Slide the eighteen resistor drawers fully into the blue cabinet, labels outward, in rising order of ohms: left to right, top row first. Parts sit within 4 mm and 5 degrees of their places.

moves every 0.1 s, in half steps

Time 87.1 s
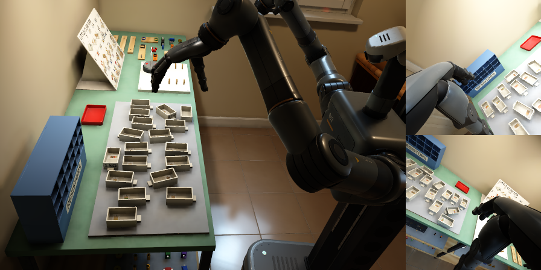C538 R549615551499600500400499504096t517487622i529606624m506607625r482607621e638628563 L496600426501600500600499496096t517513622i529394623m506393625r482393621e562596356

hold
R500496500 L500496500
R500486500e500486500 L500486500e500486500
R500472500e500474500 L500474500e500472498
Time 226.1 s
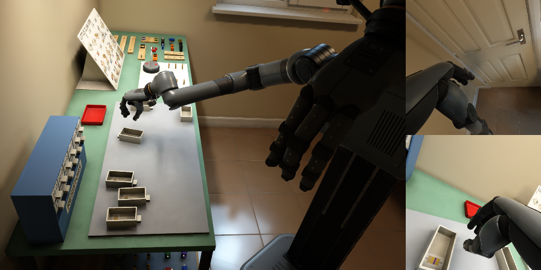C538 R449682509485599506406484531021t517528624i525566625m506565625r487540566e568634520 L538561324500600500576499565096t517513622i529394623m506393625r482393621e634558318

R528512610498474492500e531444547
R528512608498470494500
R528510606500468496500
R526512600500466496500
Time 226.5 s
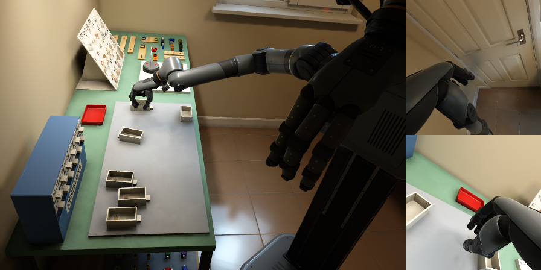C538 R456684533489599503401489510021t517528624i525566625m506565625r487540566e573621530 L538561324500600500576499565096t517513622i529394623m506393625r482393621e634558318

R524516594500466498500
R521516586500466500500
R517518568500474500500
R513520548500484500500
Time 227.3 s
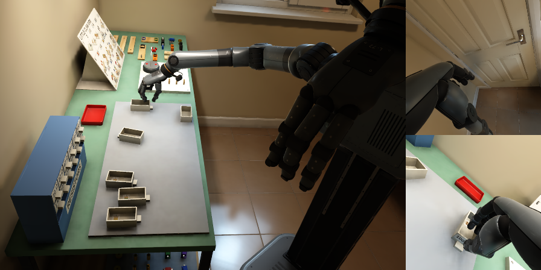C538 R461690555489599500402489484021t517528624i525566625m506565625r487540566e569618529 L538561324500600500576499565096t517513622i529394623m506393625r482393621e634558318

R500514500500500498500t500503500i500497500m500499500
R500530500t500507500i499493500m500495500
R500534500502500498500
R498526498t500507500i499493500m500495500
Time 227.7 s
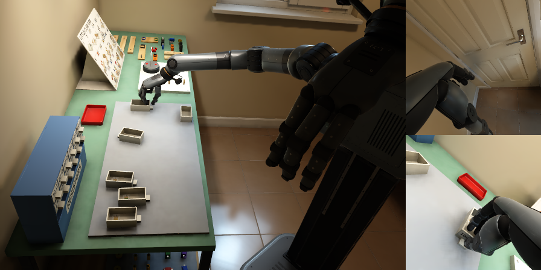C538 R461695555491600501402491484011t517533624i525560625m506561625r487540566e567621527 L538561324500600500576499565096t517513622i529394623m506393625r482393621e634558318

R500514498t500507499i499493499m500494499
Rt500506500i499493500m500495500
Rt500506499i500495499m500495500
R500494498t500500499i500499499m500495500
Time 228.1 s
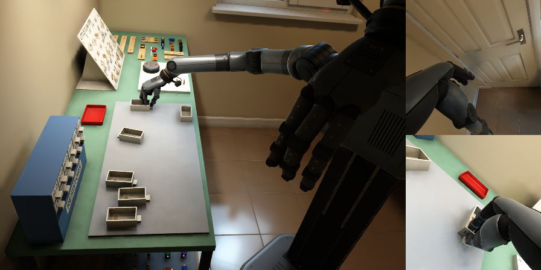C538 R461696555491600501402491484001t517538624i524555626m506556625r487540566e566622526 L538561324500600500576499565096t517513622i529394623m506393625r482393621e634558318

R500478486t501508497i499493497m500498498
R497456470t503522491i499487495m500492495r500500498
R497436452t505535483i498481492m500487492r500500497
R497428432498500502500t506537480i498479491m500484491e530444529
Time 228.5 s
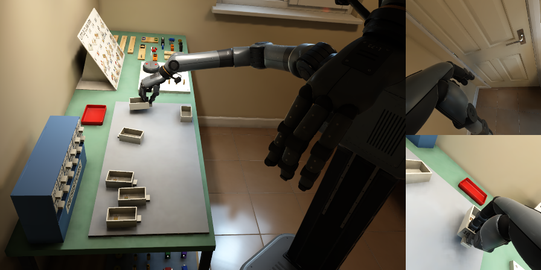C538 R461688549491600501402491484000t516540623i524554625m506554624r487540565e571616530 L538561324500600500576499565096t517513622i529394623m506393625r482393621e634558318

R497450412t506536481r500500497e522450522
R496478396498500502500r500500497e512470512
R494494392i498479490e506494504
R492498390498500502500t507535481r500500497e506514498
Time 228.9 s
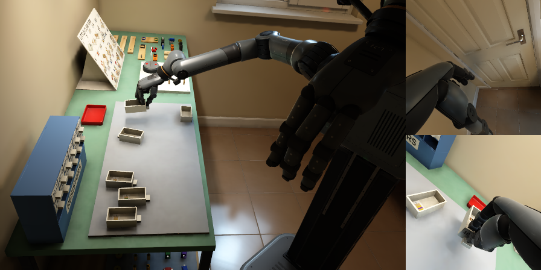C538 R460681527489599500402489484000t516541623i524553625m506554624r487540561e574609534 L538561324500600500576499565096t517513622i529394623m506393625r482393621e634558318

R494496390498500504500e502534492
R496496390
R494496390498500502500r500501498
R494498390498500502500
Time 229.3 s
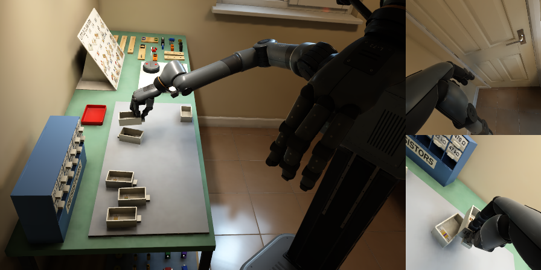C538 R458680503487599499402487484000t516541623i524553625m506554624r487541559e573617531 L538561324500600500576499565096t517513622i529394623m506393625r482393621e634558318

R494498390498500504500
R494498390r500501499
R494498392
R494496394498500502500
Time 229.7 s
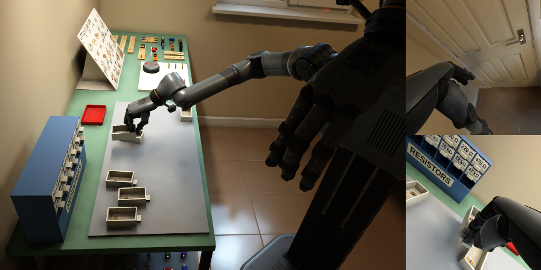C538 R457680479486599498402486484000t516541623i524553625m506554624r487542557e567627525 L538561324500600500576499565096t517513622i529394623m506393625r482393621e634558318

R494496392498500504500
R494498390
R496498390500500502500
R496496392
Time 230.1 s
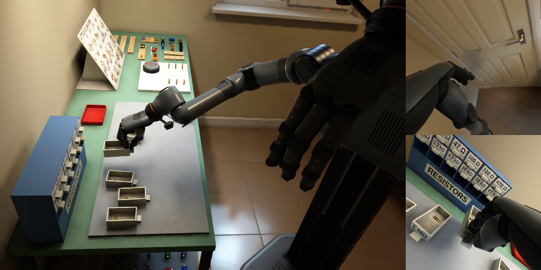C538 R455680455484599498403484484000t516541623i524553625m506554624r487542557e559635514 L538561324500600500576500565096t517513622i529394623m506393625r482393621e634558318

R494496392498500502500
R494498392
R494498390500500504500
R494496390
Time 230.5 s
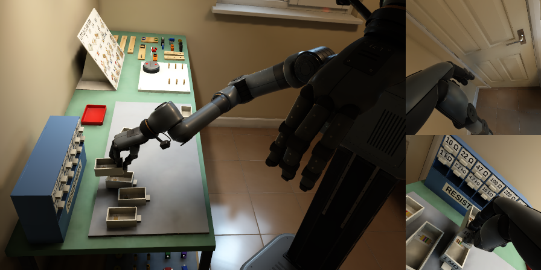C538 R454680435483598497403483485000t516541623i524553625m506554624r487542557e551642500 L538561324500600500576500565096t517513622i529394623m506393625r482393621e634558318

R494496392498502502500
R496496390e465512421
R496498392498500502500
R494496392500500504500
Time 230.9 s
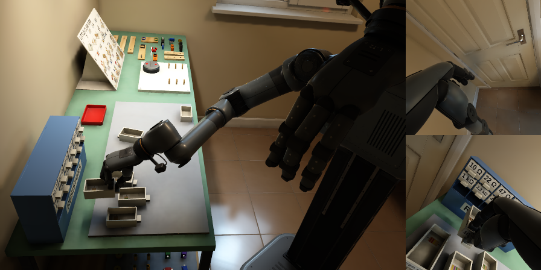C538 R453679407481598497403481486000t516541623i524553625m506554624r487542557e543645482 L538561324500600500576500565096t517513622i529394623m506393625r482393621e634558318

R490496400t508535481i498478489r500501499
R485496412498500502500
R477498440498500502500
R472498474
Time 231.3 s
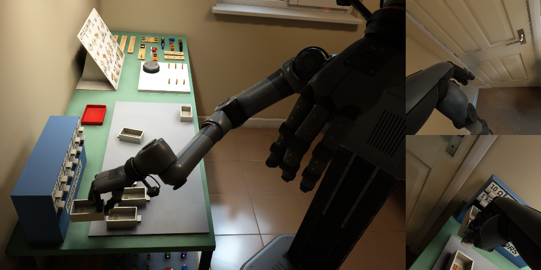C538 R449679389480598497403480486000t516541623i524553625m506554624r486543556e539644465 L538561324500600500576499565096t517513622i529394623m506393625r482393621e634558318

R480500492
R494500500
hold
hold
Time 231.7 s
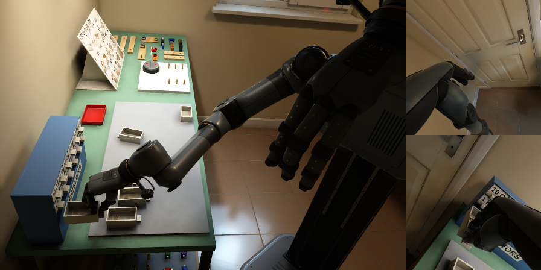C538 R447679388479598497403479486000t516541623i524553625m506554624r486543556e538643463 L538561324500600500576499565096t517513622i529394623m506393625r482393621e634558318

R500496500500508500500
R498496500500514498500
R494498500500510498500
R490500500
